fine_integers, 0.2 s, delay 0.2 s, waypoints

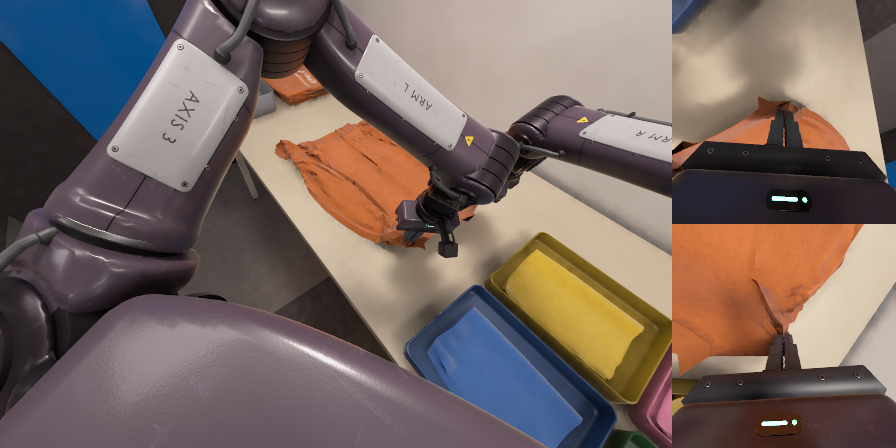R 689 -134 112, 39 -2 -92, 92 7 39, 2. L 467 0 114, 10 14 -99, -38 92 9, 2. Base. Head 25 55. Camera 123 30 599, 52 24 -82, 42 -91 0
68925,-13401,11245,19200,20531,3741,200,46711,21,11372,-5805,29588,1744,224,0,0,0,4360,9607

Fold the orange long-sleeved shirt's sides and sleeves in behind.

68925,-13401,10445,22364,18055,4844,37,46711,21,10572,-9639,28009,1819,148,-7,-12,-4,4181,9607
